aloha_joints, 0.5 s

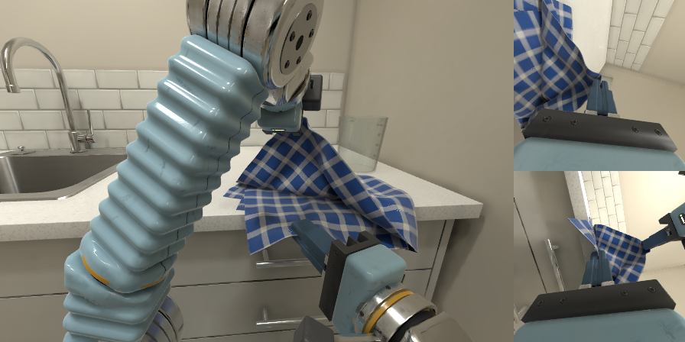R joints -32 38 69 100 -21 -8 80, 69 360 915, -32 94 10, 2 -9 100, 2. L joints 9 -42 21 73 -70 94 -62, 73 468 1066, 35 87 -34, 13 31 94, 2. Torso joints 137. Camera -21 94 1087, 9 95 -29, 100 -9 0
[0.157, -0.731, 0.365, 1.274, -1.227, 1.648, -1.088, 0.02, -0.555, 0.658, 1.205, 1.747, -0.359, -0.132, 1.391, 0.02, 0.137]

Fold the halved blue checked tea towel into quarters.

[0.158, -0.730, 0.365, 1.273, -1.227, 1.649, -1.088, 0.00, -0.534, 0.667, 1.236, 1.743, -0.367, -0.101, 1.391, 0.00, 0.137]
